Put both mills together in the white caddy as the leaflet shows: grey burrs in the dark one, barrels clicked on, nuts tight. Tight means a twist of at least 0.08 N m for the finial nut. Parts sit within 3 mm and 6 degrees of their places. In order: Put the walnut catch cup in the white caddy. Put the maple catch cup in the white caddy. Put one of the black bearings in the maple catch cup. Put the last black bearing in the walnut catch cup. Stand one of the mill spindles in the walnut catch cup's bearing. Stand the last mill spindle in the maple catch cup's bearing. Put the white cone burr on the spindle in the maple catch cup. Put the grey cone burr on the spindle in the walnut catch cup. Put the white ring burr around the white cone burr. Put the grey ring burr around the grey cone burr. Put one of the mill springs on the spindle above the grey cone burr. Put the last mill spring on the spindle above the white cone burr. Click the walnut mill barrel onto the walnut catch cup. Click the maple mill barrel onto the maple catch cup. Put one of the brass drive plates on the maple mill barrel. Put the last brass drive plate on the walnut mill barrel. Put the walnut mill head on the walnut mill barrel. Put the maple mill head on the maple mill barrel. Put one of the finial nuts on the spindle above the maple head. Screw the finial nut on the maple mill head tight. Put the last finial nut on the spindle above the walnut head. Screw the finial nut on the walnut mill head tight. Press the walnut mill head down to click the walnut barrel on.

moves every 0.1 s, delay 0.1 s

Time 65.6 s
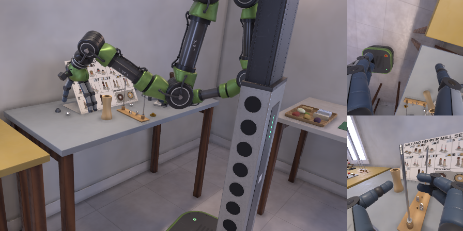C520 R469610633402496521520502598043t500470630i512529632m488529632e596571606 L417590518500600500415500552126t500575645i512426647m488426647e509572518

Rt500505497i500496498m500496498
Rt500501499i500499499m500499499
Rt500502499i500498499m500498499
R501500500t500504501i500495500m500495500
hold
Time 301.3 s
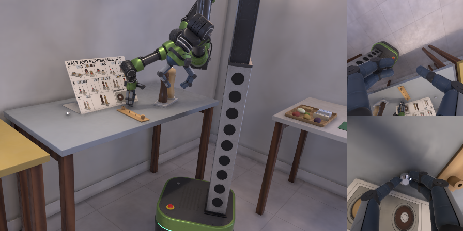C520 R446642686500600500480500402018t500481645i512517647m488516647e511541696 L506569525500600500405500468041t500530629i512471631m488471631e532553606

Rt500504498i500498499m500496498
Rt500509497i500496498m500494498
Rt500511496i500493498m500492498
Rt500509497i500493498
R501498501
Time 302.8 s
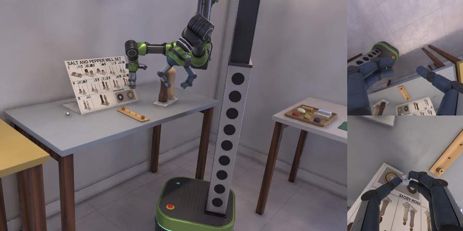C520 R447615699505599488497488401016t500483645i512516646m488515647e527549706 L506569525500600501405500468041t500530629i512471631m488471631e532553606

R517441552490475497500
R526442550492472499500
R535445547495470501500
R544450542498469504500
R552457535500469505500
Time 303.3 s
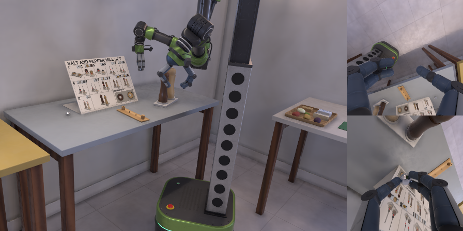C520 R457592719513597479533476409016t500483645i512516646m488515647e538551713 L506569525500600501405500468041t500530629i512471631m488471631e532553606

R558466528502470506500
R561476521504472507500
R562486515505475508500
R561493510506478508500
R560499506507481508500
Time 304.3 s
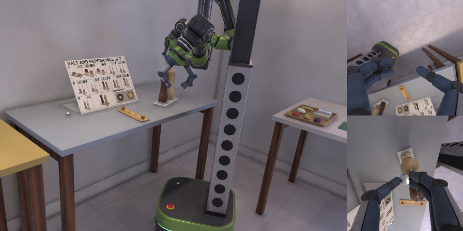C520 R502582730502600499584498445016t500483645i512516646m488515647e596542703 L507569525500600500405500468041t500530629i512471631m488471631e532553606

hold
hold
R500501500
hold
hold
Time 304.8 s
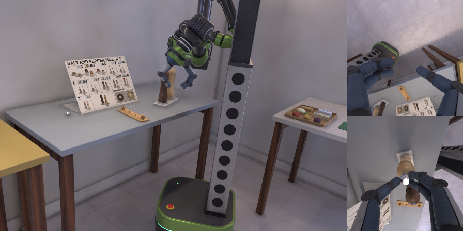C520 R504582730500600500585500448016t500483645i512516646m488515647e602538700 L506569525500600500405500468041t500530629i512471631m488471631e532553606

R501502500500500499500
R500505500501500498500
R499507500502500498500
R499508500502500498500
R500508501
R500507501
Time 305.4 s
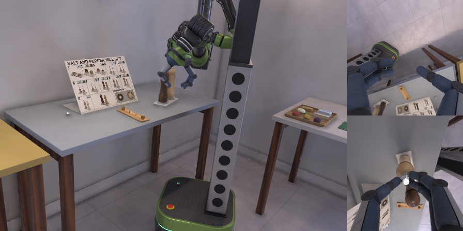C520 R504584730502600502585499448016t500483645i512516646m488515647e602539702 L506569525500600500405500468041t500530629i512471631m488471631e532553606

R500507501
hold
R501503500
R500500500
hold
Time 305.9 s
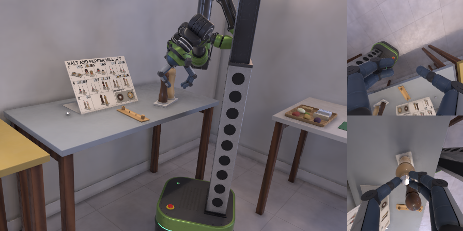C520 R504586730503600502585499448016t500483645i512516646m488515647e602539703 L507569525500600500405500468041t500530629i512471631m488471631e532553606

R500500501
hold
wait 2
R501501500500516500500
R501501500500532500500
R500501501500545500500
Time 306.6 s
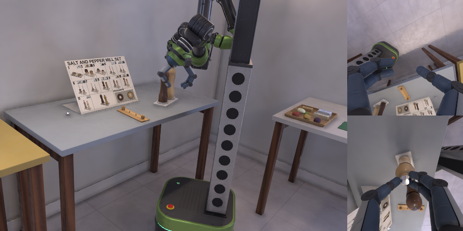C520 R505586730503600502581499441016t500483645i512516646m488515647e602539703 L507569525500600500405500468041t500530629i512471631m488471631e532553606

R499501502500549500500
R500501502500551500500
R500501501500551500500
R500500501500551500500
R500500501500548499500
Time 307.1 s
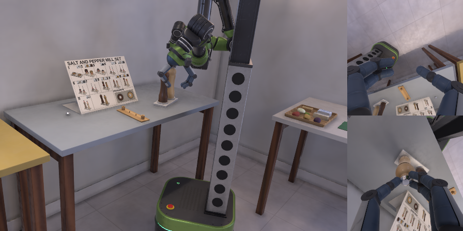C520 R505586730503600499524498403016t500483645i512516646m488515647e594544711 L506569525500600500405500468041t500530629i512471631m488471631e532553606

R500500501501535499500
hold
hold
hold
hold
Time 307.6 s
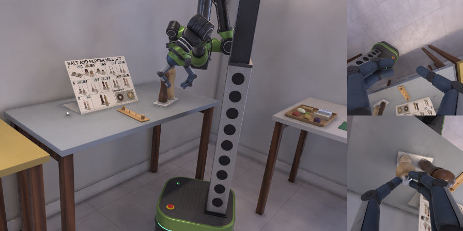C520 R505586730503600499487499401016t500483645i512516646m488515647e585547712 L506569525500600500405500468041t500530629i512471631m488471631e532553606

Rt500506498i500495498m500494498
Rt500502499i500498499m500498499
Rt500499500i500501500m500501500
Rt500498500i500502500m500502500
Rt500497500i500503500m500503500
Rt500496500i500504500m500504500
R501500500t500495500i500505500m500506500
Rt500497500
Rt500498501
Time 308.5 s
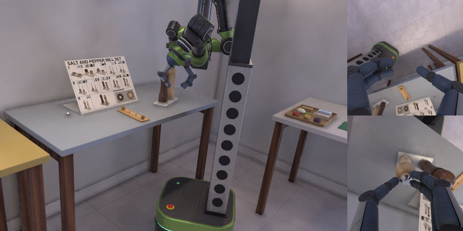C520 R505587730503600499487499401025t500478645i512520646m488520647e585547712 L506569525500600500405500468041t500530629i512471631m488471631e532553606

hold
R500499501500497500500
R500494501500478502500
R500489501500456503500
R501488500500440503500
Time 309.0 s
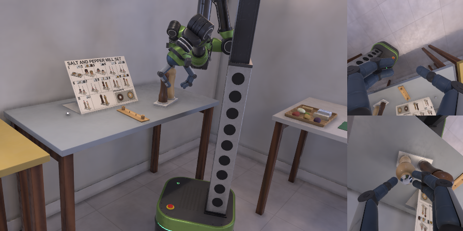C520 R505586730503600499499499400030t500476646i512523646m488523647e586547712 L506569525500600500405500468041t500530629i512471631m488471631e532553606

R501491500500433503500
R500495500500434502500
R500497500500436502500
R498498500500452502500
R498499501500472503500
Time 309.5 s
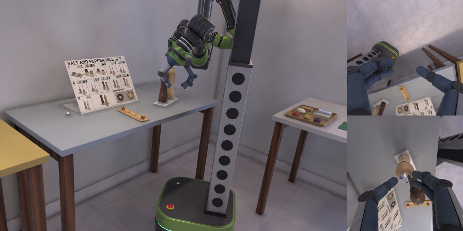C520 R505583730502600500579498438030t500476646i512523646m488523647e601540705 L507569525500600500405500468041t500530629i512471631m488471631e532553606

R498499501500488502500
hold
hold
hold
Rt500506500i500496501m500495500
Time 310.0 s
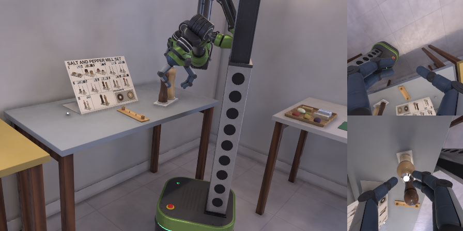C520 R504583730500600500588500452030t500476646i512523646m488523647e602538699 L506569525500600500405500468041t500530629i512471631m488471631e532553606

hold
Rt500506500i500495500m500495500
R501500500t500505500i500494500m500495500
R501503500t500503499i500497499m500498499
R501506500500503500500t500510496i500492497m500492497
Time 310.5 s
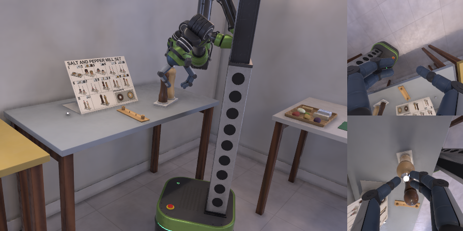C520 R504583730500600500588500452017t500483646i512517647m488517647e602538699 L506569525500600500405500468041t500530629i512471631m488471631e532553606

R501507500500519500500t500503499i500498499m500498499
R501504501500537500500t500508497i500494498m500494498
R500502501500553500500t500509497i500492498m500492498
R500502502500562500500t500505499i500495499m500495499
R500501502501568500500t500501500i500498500m500498500
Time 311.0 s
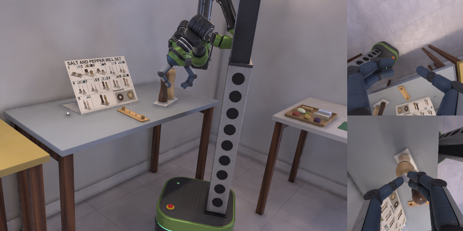C520 R505584730500600499562499421008t500489643i512513646m488514645e601539706 L507569525500600501405500468041t500530629i512471631m488471631e532553606

R500502502501570500500
R500499501501557499500
R500496501501536499500
R500494500501502499500t500502500m500497499
R500495500500470499500i500497499
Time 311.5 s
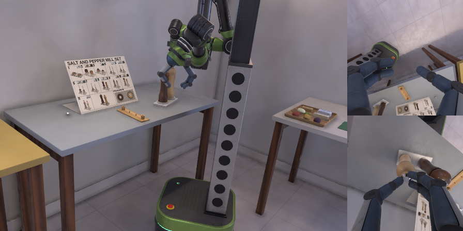C520 R505584730499600500489500401009t500488644i512514646m488513646e588546712 L506569525500600500405500468041t500530629i512471631m488471631e532553606

R501497500500446499500t500503500i500497499
R501499500500435500500t500495502i500502501m500502502
R500499500500433501500
R500499501500516501500m500502501
R500499501
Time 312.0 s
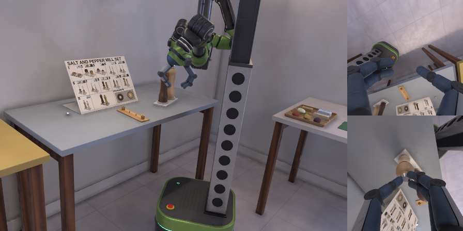C520 R505583730502600499559498420011t500486645i512513646m488514647e598542709 L507569525500600500405500468041t500530629i512471631m488471631e532553606

R498499501501545501500
hold
hold
hold
R501499501501477500500
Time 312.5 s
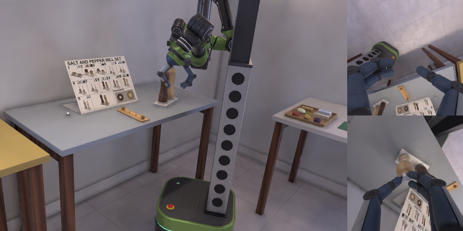C520 R505583730501600499523499403012t500485646i512514647m488514646e593544712 L506569525500600500405500468041t500530629i512471631m488471631e532553606

R500498501501454501500
R499498501501439501500
R499499501500437501500
R498501501500451502500
R498504501500470502500
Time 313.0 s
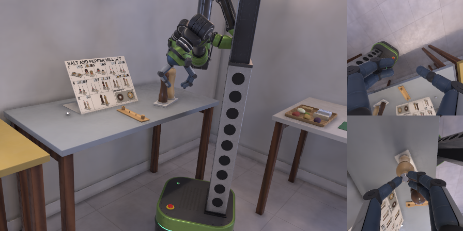C520 R505583730502600500577498437012t500485646i512514647m488514646e600540706 L507569525500600500405500468041t500530629i512471631m488471631e532553606

R499505501500499502500
R500504501500527501500
R501502501500548501500
R500500502501561501500
R500500502501567501500t500501500
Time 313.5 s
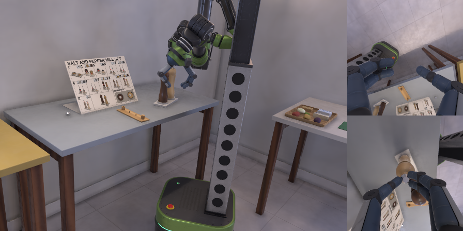C520 R505584730501600499565499424013t500484646i512514647m488514646e601540705 L507569525500600501405500468041t500530629i512471631m488471631e532553606

R499500502501570500500
R499499501501562500500
R499496500501542499500
R500494500501513499500t500501499
R500495500500479499500
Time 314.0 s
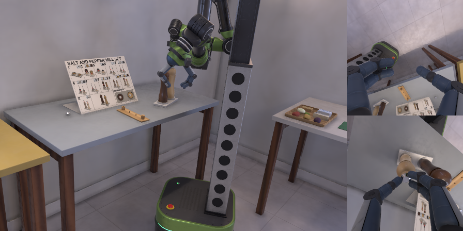C520 R504583730500600500490500401012t500485646i512514647m488514646e588546712 L506569525500600500405500468041t500530629i512471631m488471631e532553606

R501497501500452499500
R501499500500437499500t500499500
R501499500500433500500
R500499500500434501500
R499500500499440502500
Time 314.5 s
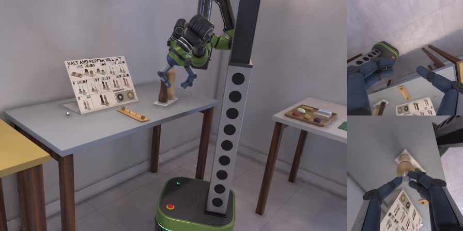C520 R505583730502600500556499417012t500485645i512514647m488514646e596542710 L507569525500600500405500468041t500530629i512471631m488471631e532553606

R498502500500458502500
R498505501500480502500
R500505501500510501500
R501503501500535501500
R501501501500554501500
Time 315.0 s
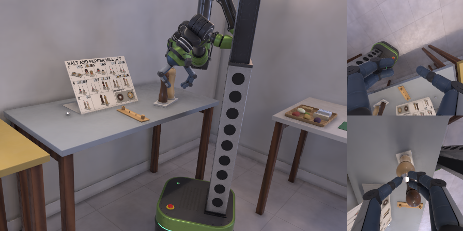C520 R505584730501600500582499442012t500485645i512514647m488514646e602539701 L506569525500600501405500468041t500530629i512471631m488471631e532553606

R500500502501564501500
R500500502501569501500
R500500502501570500500
R499497501501555500500
R500494500t500501501
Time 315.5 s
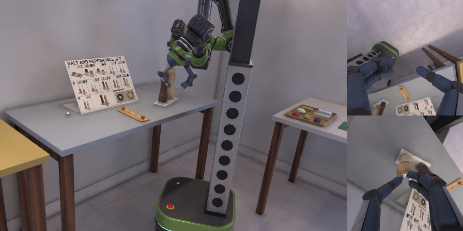C520 R505584730500600500506500400013t500484645i512514647m488514646e592544712 L506569525500600500405500468041t500530629i512471631m488471631e532553606

R500494500501498499500
R501496500500467499500
R501498500500445499500
R501499500500434500500t500500499
R500499500500432500500
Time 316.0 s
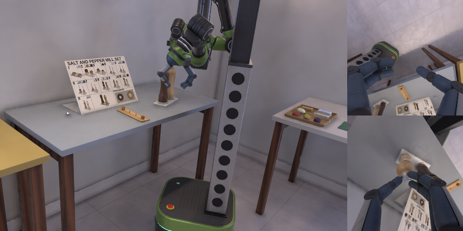C520 R505583730501600500527500404012t500485646i512514647m488514646e592545712 L506569525500600500405500468041t500530629i512471631m488471631e532553606

R499499500500435501500
R498501500500446502500
R498503500500466502500
R499505501500492502500
R501504501500521501500
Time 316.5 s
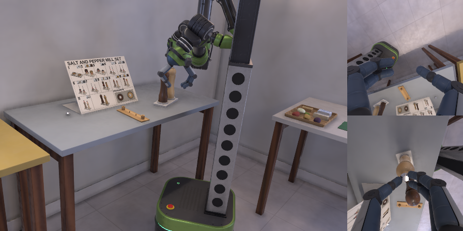C520 R504583730501600501586499449012t500485645i512514647m488514646e602539701 L507569525500600500405500468041t500530629i512471631m488471631e532553606

R501503501500544501500
R500501502500559501500
R499500502501566501500
R500500502501569500500
R500499501501566500500t500500501
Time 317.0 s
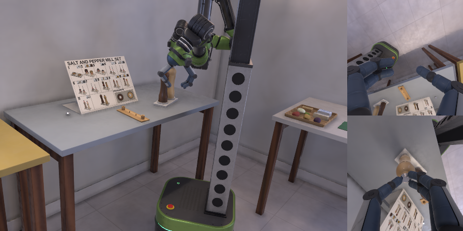C520 R505584730500600499536499407012t500485645i512514647m488514646e597542710 L507569525500600500405500468041t500530629i512471631m488471631e532553606

R500496501501547500500
R500494500501520499500
R500495500500485499500
R500497500500457499500
R501499500500439499500t500500499
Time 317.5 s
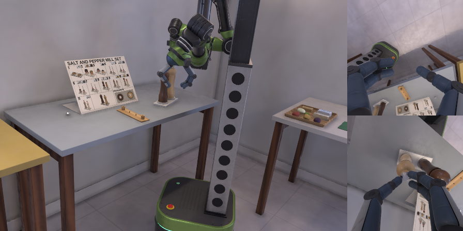C520 R504583730500600500500500400012t500485646i512514647m488514646e587546712 L506569525500600500405500468041t500530629i512471631m488471631e532553606

R500499500500433500500
R500499500500433501500
R499499500500437501500
R498501500500453502500
R498504501500475502500
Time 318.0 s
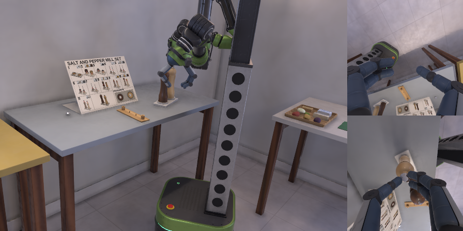C520 R505583730502600500579498439012t500485645i512514647m488514646e600540705 L507569525500600500405500468041t500530629i512471631m488471631e532553606

R499505501500505502500
R501504501500531501500
R501502501500551501500
R500500502500562501500
R499500502501568501500
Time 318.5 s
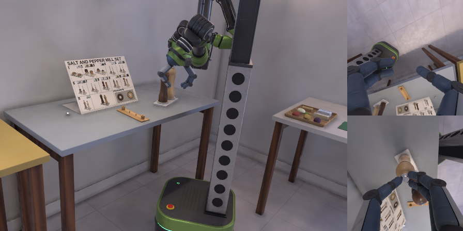C520 R505584730501600500563499422012t500485645i512514647m488514646e601540706 L507569525500600500405500468041t500530629i512471631m488471631e532553606

R499500502501570500500
R500500501501559500500t500500501
R500500500501538499500
hold
hold
